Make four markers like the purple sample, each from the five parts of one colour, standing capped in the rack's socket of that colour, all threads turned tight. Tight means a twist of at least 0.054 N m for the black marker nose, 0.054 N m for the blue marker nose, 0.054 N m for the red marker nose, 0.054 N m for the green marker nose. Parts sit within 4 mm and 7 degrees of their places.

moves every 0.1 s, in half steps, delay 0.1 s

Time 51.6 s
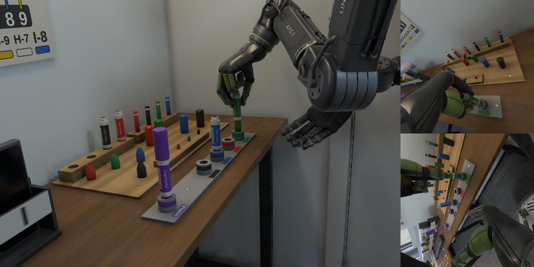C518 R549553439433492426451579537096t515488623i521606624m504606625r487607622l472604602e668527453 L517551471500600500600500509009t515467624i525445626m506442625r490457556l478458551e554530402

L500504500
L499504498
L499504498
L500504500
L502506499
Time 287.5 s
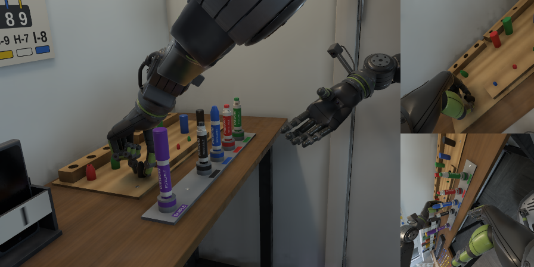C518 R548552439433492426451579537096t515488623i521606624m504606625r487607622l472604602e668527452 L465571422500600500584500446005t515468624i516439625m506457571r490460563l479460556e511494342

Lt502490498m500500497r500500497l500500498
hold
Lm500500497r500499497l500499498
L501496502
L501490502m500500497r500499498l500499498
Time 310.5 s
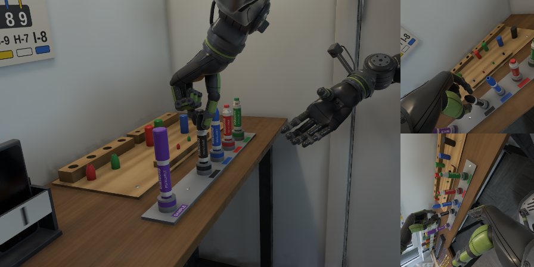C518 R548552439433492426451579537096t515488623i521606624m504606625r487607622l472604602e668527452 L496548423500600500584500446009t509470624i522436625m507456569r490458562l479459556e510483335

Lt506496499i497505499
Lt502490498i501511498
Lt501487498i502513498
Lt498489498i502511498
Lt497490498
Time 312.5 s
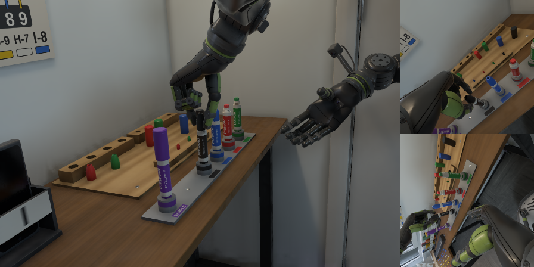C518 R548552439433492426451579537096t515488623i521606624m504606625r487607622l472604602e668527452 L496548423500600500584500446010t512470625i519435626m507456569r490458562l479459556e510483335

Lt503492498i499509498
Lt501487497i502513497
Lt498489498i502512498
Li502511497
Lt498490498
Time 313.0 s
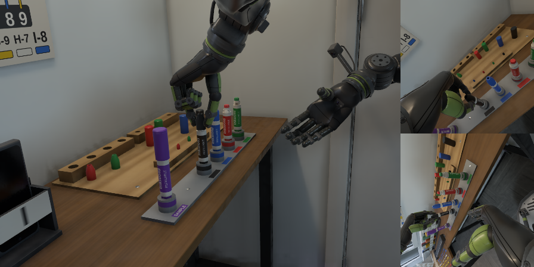C518 R548552439433492426451579537096t515488623i521606624m504606625r487607622l472604602e668527452 L496548423500600500584500446005t516467624i516439626m507456569r490458562l479459556e510483335

Lt498489497i503511496
Lt497488497
Lt498487497i504511497
Lt498486497i503512496
Li503512497
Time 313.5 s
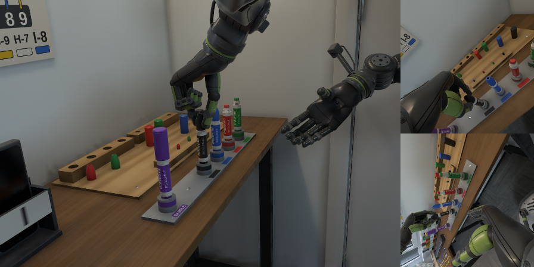C518 R548552439433492426451579537096t515488623i521606624m504606625r487607622l472604602e668527452 L496548423500600500584500446003t510466624i521440626m507456569r490458562l479459556e510483335

Lt501487497i501513496
Lt497498500i502503500
Lt496501500i503499500
Lt496502500i503498500
Lt499503500i501496500
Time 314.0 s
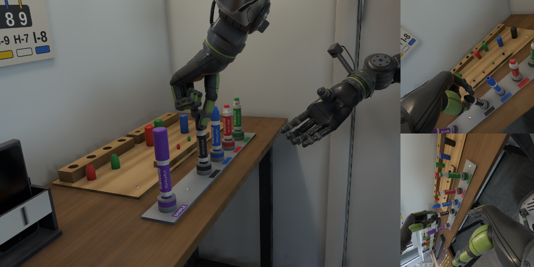C518 R548552439433492426451579537096t515488623i521606624m504606625r487607622l472604602e668527452 L496548423500600500584500446000t503464624i527442625m507456569r490458562l479459556e510483335

Lt505506500i496494500
Lt511506500i490494500
Lt513505500i488495500
Lt510501500i492500500
Lt505495499i497506499
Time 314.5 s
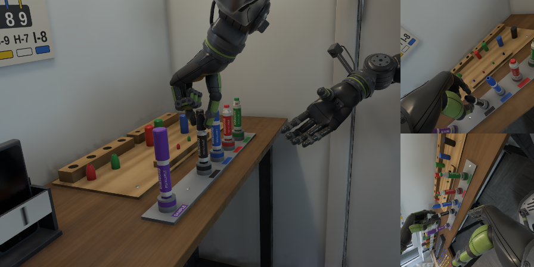C518 R548552439433492426451579537096t515488623i521606624m504606625r487607622l472604602e668527452 L496548423500600500584500446011t514471624i517435626m507456569r490458562l479459556e510483335

Lt502489498i501512498
Lt500487497i501512497
Lt498489498
Lt497490498i502511497
Lt497489497i503511496
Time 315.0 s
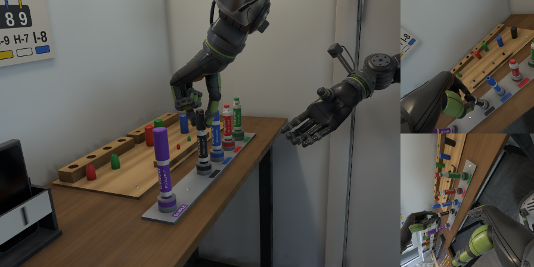C518 R548552439433492426451579537096t515488623i521606624m504606625r487607622l472604602e668527452 L496548423500600500584500446005t516467624i515439625m507456569r490458562l479459556e510483335

Lt497489497i504511496
Lt497488497i504512496
Lt498487497i504512496
Lt499486498
Li501512497
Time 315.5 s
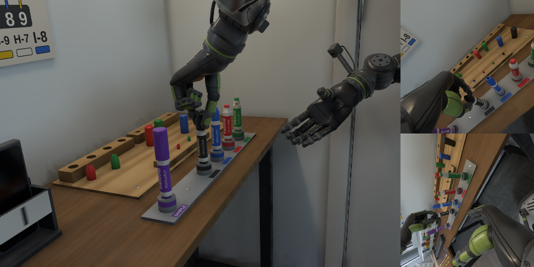C518 R548552439433492426451579537096t515488623i521606624m504606625r487607622l472604602e668527452 L496548423500600500584500446002t509465624i522441625m507456569r490458562l479459556e510483335

Lt502487498i499512497
Lt497500500i503501500
Lt496502500i505499500
Lt498503500i504497500
Lt502505500i498495500
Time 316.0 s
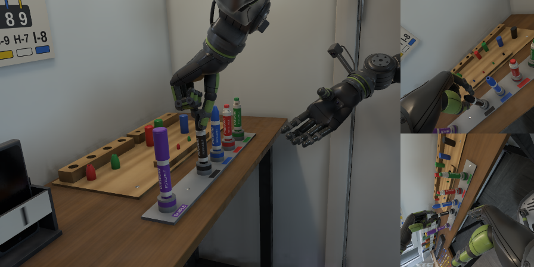C518 R548552439433493426451579537096t515488623i521606624m504606625r487607622l472604602e668527452 L496548423500600500584500446001t502464625i529441625m507456569r490458562l479459556e510483335

L503500501t509507500i492494500
Lt513506500i487495500
Lt511503500i490498500
L501498502t507497499i495503499
Lt503491498i500509498
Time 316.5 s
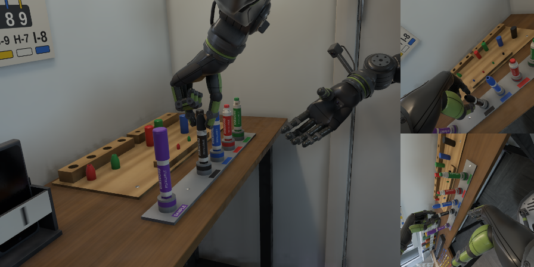C518 R548552439433492426451579537096t515488623i521606624m504606625r487607622l472604602e668527452 L496548423500600500584500446010t516470625i516435625m507456569r490458562l479459556e510483335

Lt501487497i502513497
Lt498489497
hold
Lt497490498i502511497
Lt497489497i503511496
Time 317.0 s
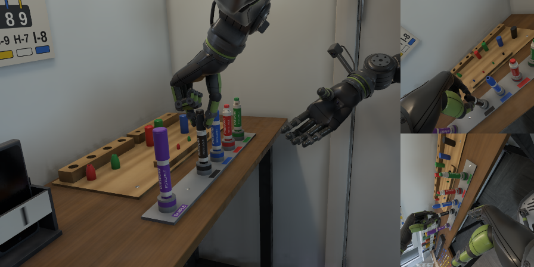C518 R548552439433492426451579537096t515488623i521606624m504606625r487607622l472604602e668527452 L496548423500600500584500446005t515467624i516439625m507456569r490458562l479459556e510483335

Lt497488497i504512496
Lt498487497i504512496
Lt499486498i503512497
Lt500486498i502513497
hold
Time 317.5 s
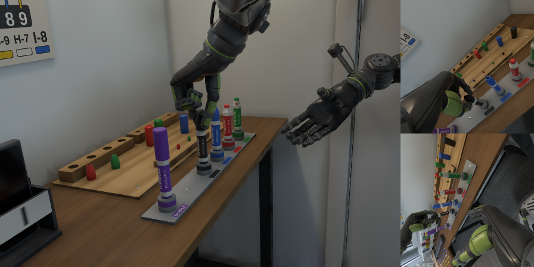C518 R548552439433492426451579537096t515488623i521606624m504606625r487607622l472604602e668527452 L496548423500600500584500446001t508465625i523441625m507456569r490458562l479459556e510483335

Lt497498500i502502500
Lt496501500i503499500
Lt497502499i504498499
Lt500504499i500496499
Lt506507500i494494500
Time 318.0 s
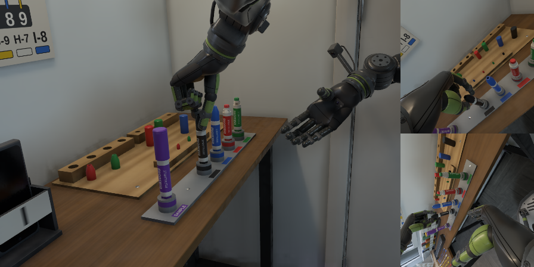C518 R548552439433493426451579537096t515488623i521606624m504606625r487607622l472604602e668527452 L496548423500600500584500446000t502464624i528442625m507456569r490458562l479459556e510483335

Lt512507500i489493500
Lt513505500i489496500
Lt509499500i494501500
Lt504493499i498507499
Lt501488498i501512498
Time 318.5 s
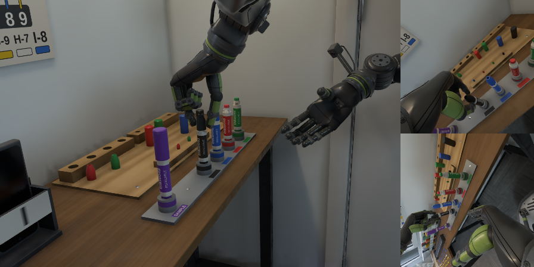C518 R548552439433492426451579537096t515488623i521606624m504606625r487607622l472604602e668527452 L496548423500600500584500446009t517470624i516436625m507456569r490458562l479459556e510483335

Lt498488497i502512497
hold
Lt498490498i502511497
Lt498489497
Lt497488497i503511496
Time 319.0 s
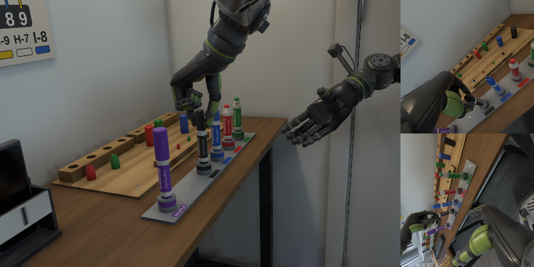C518 R548552439433492426451579537096t515488623i521606624m504606625r487607622l472604602e668527452 L496548423500600500584500446005t515467624i517439625m507456569r490458562l479459556e510483335

Lt497487497i504512496
Li504512496
Lt499486498i502512497
Li501513497
Lt497497500i502503500
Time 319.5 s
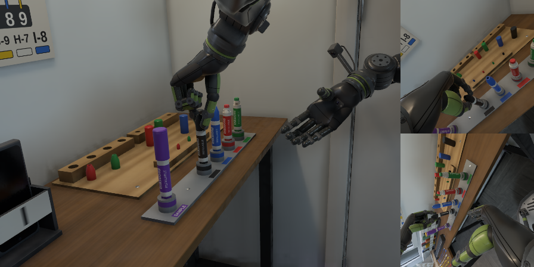C518 R549552439433492426451579537096t515488623i521606624m504606625r487607622l472604602e668527452 L496548423500600500584500446000t506463625i524442626m507456569r490458562l479459556e510483335

Lt497500500i503500500
Lt496502499i504498499
Lt498503499i502497499
Lt503505500i497495500
Lt510507500i491493500
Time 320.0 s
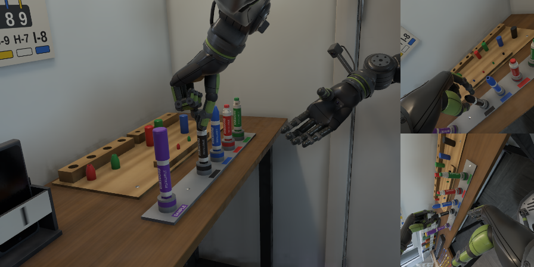C518 R548552439433493426451579537096t515488623i521606624m504606625r487607622l472604602e668527452 L496548423500600500584500446002t502465624i528441625m507456569r490458562l479459556e510483335

Lt514505500i488495500
Lt511502500i491499500
Lt506496499i496505499
Lt502490498i500511498
Lt501487498i502513498
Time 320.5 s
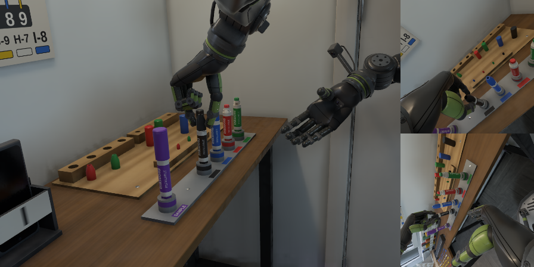C518 R548552439433492426451579537096t515488623i521606624m504606625r487607622l472604602e668527452 L496548423500600500584500446007t517469624i515438625m507456569r490458562l479459556e510483335

Lt498489498i502511498
Lt497490498i502511497
Lt497489497i503511496
Lt497489497
Lt498487497i504511496
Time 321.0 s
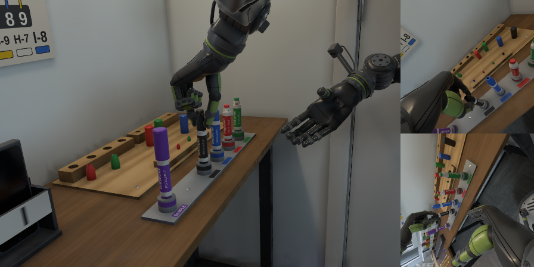C518 R548552439433492426451579537096t515488623i521606624m504606625r487607622l472604602e668527452 L496548423500600500584500446005t514467625i517440625m507456569r490458562l479459556e510483335

Lt498487497i503512496
Lt499486497i503512496
Li502512497
Lt501487498i500512497
Lt497499500i502501500
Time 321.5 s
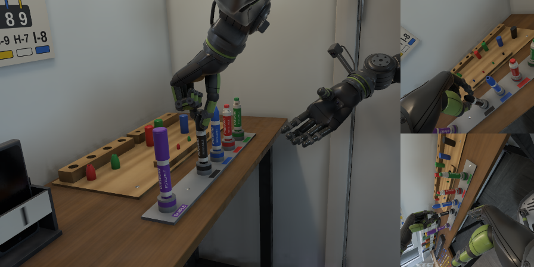C518 R548552439433492426451579537096t515488623i521606624m504606625r487607622l472604602e668527452 L496548423500600500584500446000t507463624i525442625m507456569r490458562l479459556e510483335

Lt496501500i504498500
Lt497502500
Lt501505500i500496500
L501500502t507507500i493494500
Lt513507500i488494500
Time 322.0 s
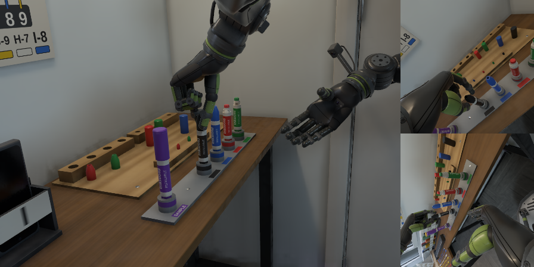C518 R548552439433492426451579537096t515488623i521606624m504606625r487607622l472604602e668527452 L496548423500600500584500446005t505467624i526438625m507456569r490458562l479459556e510483335

Lt512504500i489496500
Lt508498499i494502499
Lt503492498i499508498
Lt501487498i501513498
Lt498489498i502512498
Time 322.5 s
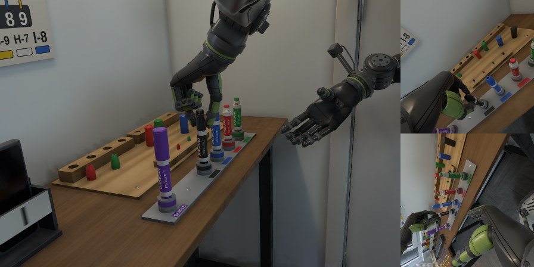C518 R548552439433492426451579537096t515488623i521606624m504606625r487607622l472604602e668527452 L496548423500600500584500446006t517468624i516438625m507456569r490458562l479459556e510483335

Lt497490498
Lt497490497i502511496
Lt498489497i503511496
Lt498488497
Lt498487497i504512496
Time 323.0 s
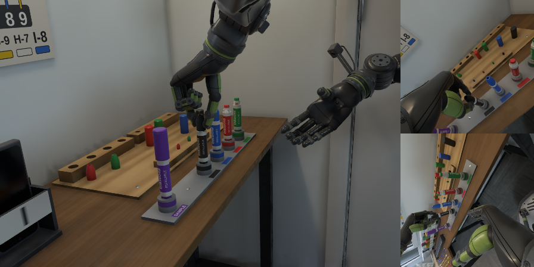C518 R548552439433492426451579537096t515488623i521606624m504606625r487607622l472604602e668527452 L496548423500600500584500446005t513467624i518440625m507456569r490458562l479459556e510483335

Lt498486497
Li502512497
Lt501487498i501512497
Lt498498500i503503500
Lt496500500i504500499
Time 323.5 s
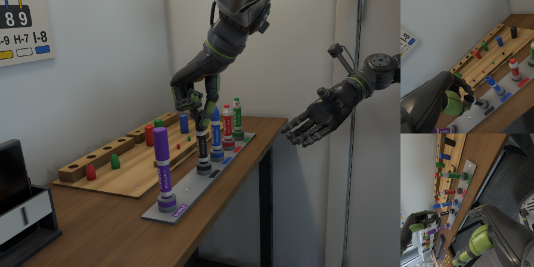C518 R548552439433492426451579537096t515488623i521606624m504606625r487607622l472604602e668527452 L496548423500600500584500446000t506463624i525443626m507456569r490458562l479459556e510483335

Lt496502500i504498500
Lt499503500i501496500
Lt505506500i496494500
Lt511507500i490494500
Lt513505500i488496500
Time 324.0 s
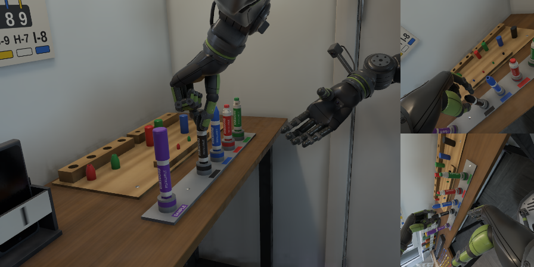C518 R548552439433492426451579537096t515488623i521606624m504606625r487607622l472604602e668527452 L496548423500600500584500446008t508469624i524437625m507456569r490458562l479459556e510483335

Lt509501500i491500500
Lt505494499i497506499
Lt502489498i501511498
Lt501487497i502512497
Lt497489497
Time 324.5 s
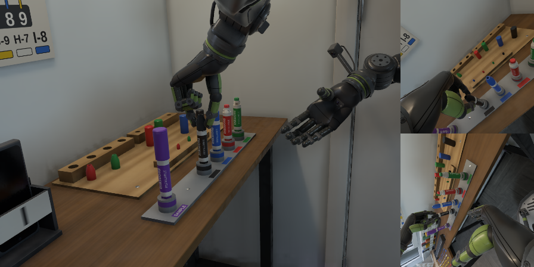C518 R548552439433492426451579537096t515488623i521606624m504606625r487607622l472604602e668527452 L496548423500600500584500446005t517467624i516439625m507456569r490458562l479459556e510483335

Li502511497
Lt497489497
Lt497489497i503512496
Lt498488497i504512496
Lt498487497i504512496
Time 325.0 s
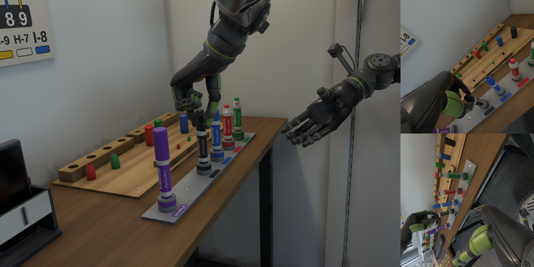C518 R548552439433492426451579537096t515488623i521606624m504606625r487607622l472604602e668527452 L496548423500600500584500446004t511467624i519440625m507456569r490458562l479459556e510483335

Lt499486498i503512497
Li501513497
Lt502487498
Lt497499500i503501500
Lt496502500i505498499
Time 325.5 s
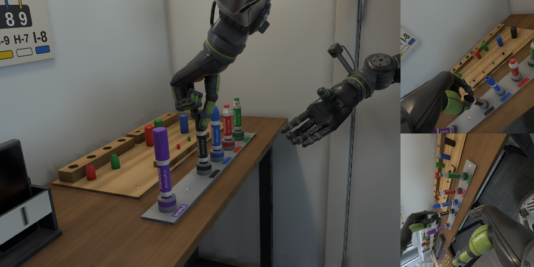C518 R549552439433492426451579537096t515488623i521606624m504606625r487607622l472604602e668527452 L496548423500600500584500446000t505463625i525443626m507456569r490458562l479459556e510483335

Li503497499
Lt502505500i498495500
Lt509507500i492493500
Lt513506500i488495500
Lt511503500i490498500
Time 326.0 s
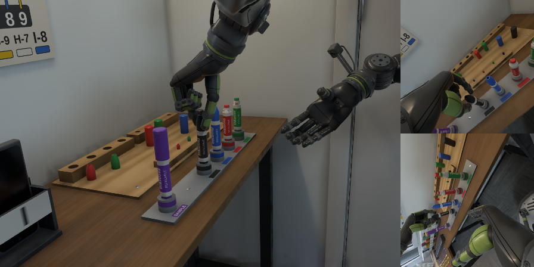C518 R548552439433492426451579537096t515488623i521606624m504606625r487607622l472604602e668527452 L496548423500600500584500446009t511470625i521436625m507456569r490458562l479459556e510483335

Lt507497499i495503500
Lt503491498i500509498
Lt501487497i502513497
Lt498489497
Li501511497
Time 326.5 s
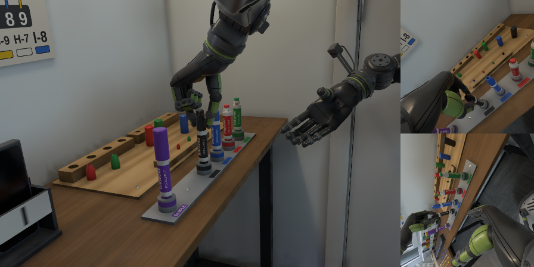C518 R548552439433492426451579537096t515488623i521606624m504606625r487607622l472604602e668527452 L496548423500600500584500446005t517467624i516438625m507456569r490458562l479459556e510483335

Lt497490498i502511497
Lt497489498i503512497
Lt497488497i504512496
Lt498487497i504512496
Lt499486497i503512496
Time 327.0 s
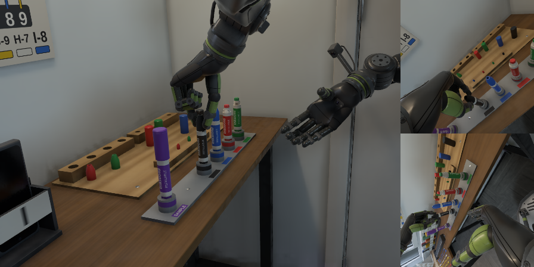C518 R548552439433492426451579537096t515488623i521606624m504606625r487607622l472604602e668527452 L496548423500600500584500446004t510466625i520440625m507456569r490458562l479459556e510483335

Li502512497
Lt501487498i500512497
Lt497498500i502502500
Lt496501500i504499500
Lt496502500
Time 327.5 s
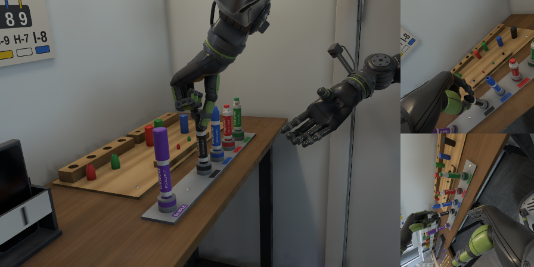C518 R549552439433492426451579537096t515488623i521606624m504606625r487607622l472604602e668527452 L496548423500600500584500446000t504463625i525442626m507456569r490458562l479459556e510483335

Lt500504500i501496500
Lt506506500i494494500
Lt512506500i489494500
Lt513505500i489496500
Lt509500499i493501499
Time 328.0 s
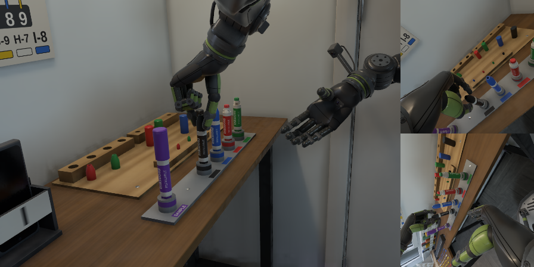C518 R548552439433492426451579537096t515488623i521606624m504606625r487607622l472604602e668527452 L496548423500600500584500446009t511470625i520436626m507456569r490458562l479459556e510483335

Lt504493498i498507498
Lt501488497i501512497
Lt498489498i502512498
hold
Lt497490498i502511497
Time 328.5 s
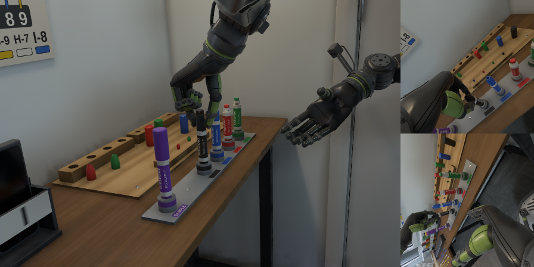C518 R548552439433492426451579537096t515488623i521606624m504606625r487607622l472604602e668527452 L496548423500600500584500446005t516467624i516439625m507456569r490458562l479459556e510483335

Lt498489497i503511496
Lt498488497i504511496
Lt498487497i504511496
Lt498486497i503512496
Li502512497
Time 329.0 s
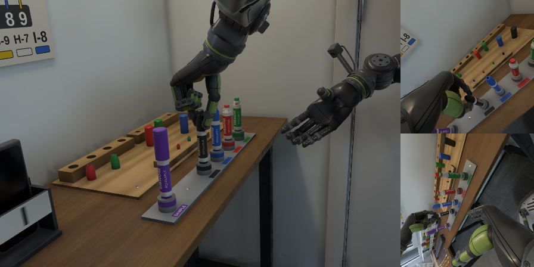C518 R548552439433492426451579537096t515488623i521606624m504606625r487607622l472604602e668527452 L496548423500600500584500446003t510466624i521440625m507456569r490458562l479459556e510483335

Lt501486498
Lt497497500i502503500
Lt495499499i503501499
Lt494500499i504499499
L501500502t497502499i502498499
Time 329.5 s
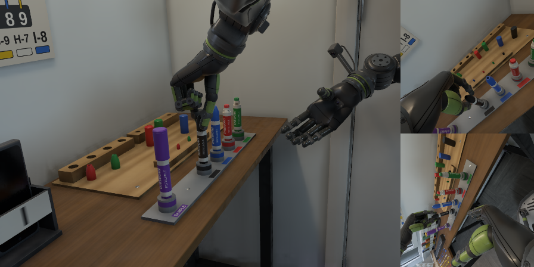C518 R548552439433492426451579537096t515488623i521606624m504606625r487607622l472604602e668527452 L496548423500600500584500446000t503464624i528442625m507456569r490458562l479459556e510483335

Lt504505500i497495500
Lt510507500i491494500
Lt513506500i487495500
Lt510502500i491498500
Lt506496499i496504499
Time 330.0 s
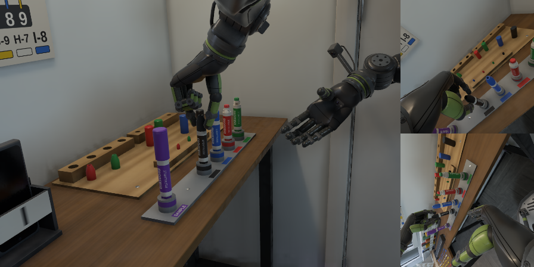C518 R548552439433492426451579537096t515488623i521606624m504606625r487607622l472604602e668527452 L496548423500600500584500446011t515471624i516435625m507456569r490458562l479459556e510483335

Lt502489498i500510498
Lt501487498i502513498
Lt498489498
Li502511497
Lt497489497i502511496
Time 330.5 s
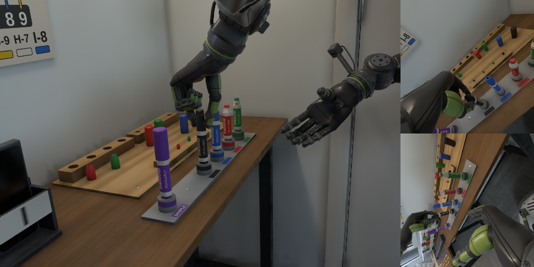C518 R548552439433492426451579537096t515488623i521606624m504606625r487607622l472604602e668527452 L496548423500600500584500446005t516467624i516439626m507456569r490458562l479459556e510483335

Lt497489497i503512496
Lt497488497i504512496
Lt497487497i504512497
Lt496486497i503513496
Li502513496
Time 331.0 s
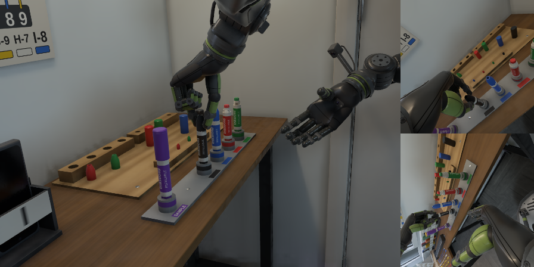C518 R549552439433492426451579537096t515488623i521606624m504606625r487607622l472604602e668527452 L496548423500600500584500446003t512466625i522440626m507456569r490458562l479459556e510483335

Lt498486497
Lt493497499i503503499
Lt492500499i504499500
Lt493502499i504497500
Lt500504500i500495500
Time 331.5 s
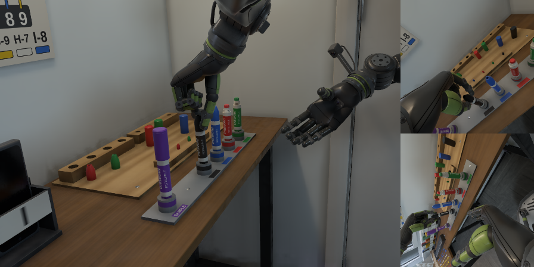C518 R549552439433492426451579537096t515488623i521606624m504606625r487607622l472604602e668527452 L496548423500600500584500446000t504464624i527443625m507456569r490458562l479459556e510483335

Lt507506500i493493500
Lt513506500i488494500
Lt512504500i489496500
Lt507499500i494502500
Lt503492499i499509499
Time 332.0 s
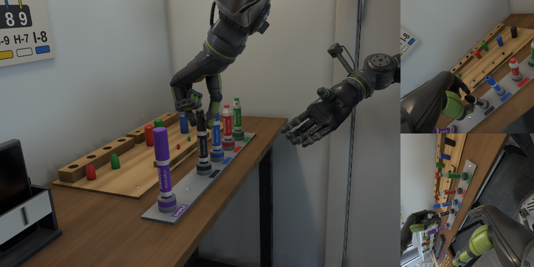C518 R548552439433492426451579537096t515488623i521606624m504606625r487607622l472604602e668527452 L496548423500600500584500446011t516471624i516434625m507456569r490458562l479459556e510483335

Lt501487498i501513498
Lt498489497i502512497
hold
Lt498490497
Lt497489497i503511496
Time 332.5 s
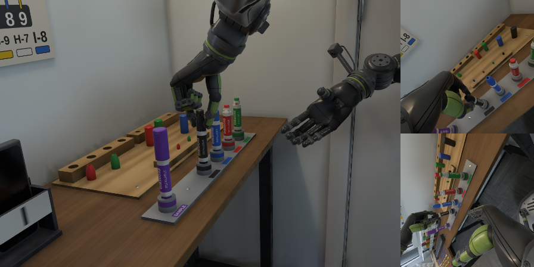C518 R548552439433492426451579537096t515488623i521606624m504606625r487607622l472604602e668527452 L496548423500600500584500446005t515467624i516439625m507456569r490458562l479459556e510483335

Lt497488497i504512496
Lt496487497i504512496
Lt497486497i504512497
Li503513497
Lt497486497
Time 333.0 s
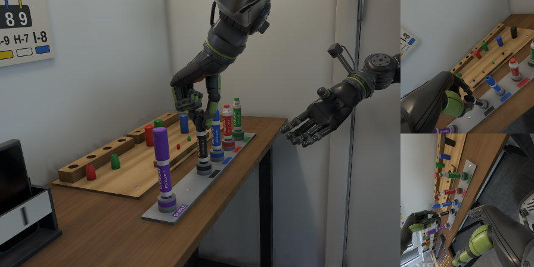C518 R549552439433492426451579537096t515488623i521606624m504606625r487607622l472604602e668527452 L496548423500600500584500446002t512465625i522441625m507456569r490458562l479459556e510483335

Lt493498500i502501500
Lt492501500i504496501
L496498500t492502500i505494501
Lt497503499i502494500
Lt505505500i496493500
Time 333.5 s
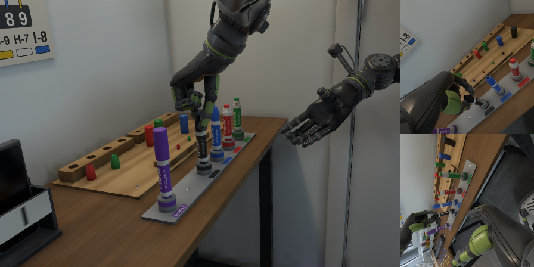C518 R548552439433493426451579537096t515488623i521606624m504606625r487607622l472604602e668527452 L495548423500600500584500446001t502464625i528442625m507456569r490458562l479459556e510483335

Lt511507500i490493500
Lt513505500i488495500
Lt510501499i492500500
Lt505494499i497506499
Lt501489498i500512498
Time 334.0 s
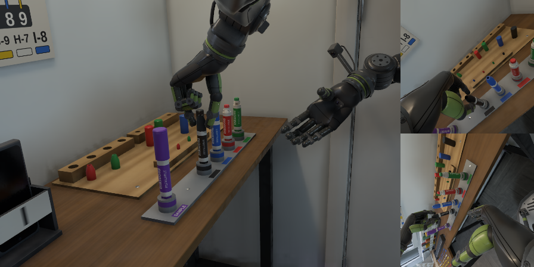C518 R548552439433492426451579537096t515488623i521606624m504606625r487607622l472604602e668527452 L496548423500600500584500446008t517469624i516436625m507456569r490458562l479459556e510483335

Lt500488498i501513498
Lt498490497i502511497
Lt497490497
Lt497489497i503511496
Lt497488497i504511496
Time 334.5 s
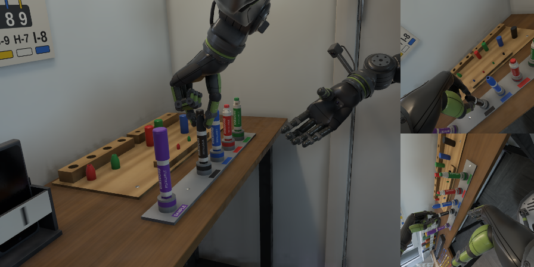C518 R548552439433492426451579537096t515488623i521606624m504606625r487607622l472604602e668527452 L496548423500600500584500446005t515467624i516439625m507456569r490458562l479459556e510483335

Lt496487497
Lt496486497i504512496
Li503513497
Lt497486497
Li500512497
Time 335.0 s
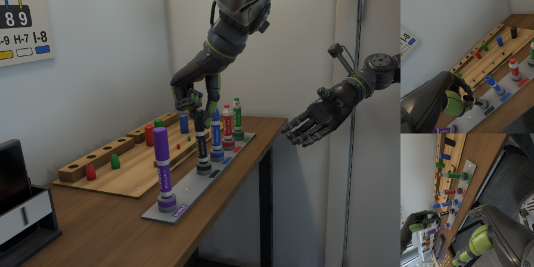C518 R549552439433492426451579537096t515488623i521606624m504606625r487607622l472604602e668527452 L496548423500600500584500446000t511464625i523443625m507456569r490458562l479459556e510483335

Lt499495499i501503499
Lt495501500i504494501
Lt491505500i506489502
Lt493506500i504489502
Lt501508500i500488503
